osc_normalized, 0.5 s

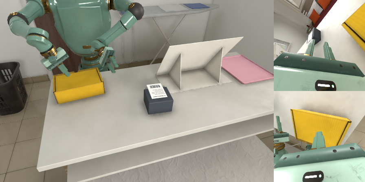R 629 -62 919, -7 34 -94, 52 -79 -32, 0. L 586 177 900, 89 36 -28, -10 -43 -90, 30. Base. Camera 1430 157 1400, -77 13 -62, 17 99 -1

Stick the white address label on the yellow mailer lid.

[0.000, 0.000, 0.000, 0.000, 0.000, 0.000, 1.00, 0.370, 0.405, -0.117, 0.416, -0.038, -0.166, 0.45, 0.000, 0.000, 0.000]
